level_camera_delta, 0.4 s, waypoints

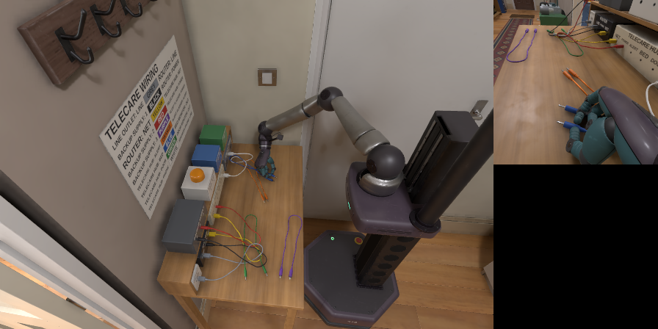R 56 1044 886, 39 86 -33, -63 0 -77, 0, tips 17 35 107, 19 55 107, 6 45 63, -10 42 56, -22 41 51. Base. Camera 1845, -5 73 68, 100 6 0

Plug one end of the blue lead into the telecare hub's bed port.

R506501506500500500505t500495501i499504500m500499501r500499500l501499501 B500500500
